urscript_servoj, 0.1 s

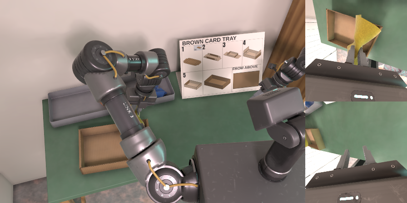R joints 88 42 -92 97 -62 16 -49, 542 -189 160, -2 51 -86, 28 -82 -49, 41. L joints 125 31 -132 118 -76 16 -6, 455 348 235, -6 31 -95, 14 -94 -32, 11. Torso joints 806. Base. Camera -242 295 1203, 61 -2 -79, -6 -100 -2
servoj([1.5280, 0.7385, -1.6123, 1.6863, -1.0787, 0.2838, -0.8606]) # right
rq_move(160) # right
servoj([2.1793, 0.5466, -2.3065, 2.0655, -1.3312, 0.2748, -0.1049]) # left
rq_move(230) # left
set_torso([0.806])
set_base([0.000, 0.000, 0.0000])

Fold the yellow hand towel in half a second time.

servoj([1.5293, 0.7391, -1.6119, 1.6861, -1.0796, 0.2853, -0.8607]) # right
servoj([2.1628, 0.4737, -2.2875, 2.0316, -1.3015, 0.3050, -0.0481]) # left
rq_move(242) # left
set_base([0.000, 0.000, 0.0001])
